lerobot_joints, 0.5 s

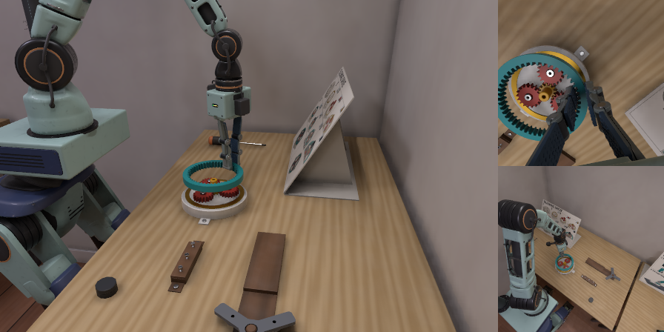R joints -29 25 -12 126 11 30 38, 395 120 96, 0 0 -100, 50 87 0, 16. Torso joints 354. Base. Camera 600 -701 466, -17 89 -42, 98 19 -1
{"j1.pos": -28.9, "j2.pos": 25.0, "j3.pos": -12.2, "j4.pos": 125.6, "j5.pos": 10.5, "j6.pos": 30.3, "j7.pos": 38.4, "grip.pos": 12, "t1.pos": 354.3, "forward.pos": 0.0, "left.pos": 0.0, "turn_left.pos": 0.0}

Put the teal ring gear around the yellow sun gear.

{"j1.pos": -28.1, "j2.pos": 27.9, "j3.pos": -11.3, "j4.pos": 125.9, "j5.pos": 11.6, "j6.pos": 27.1, "j7.pos": 37.6, "grip.pos": 6, "t1.pos": 354.4, "forward.pos": -0.1, "left.pos": 0.1, "turn_left.pos": 0.0}
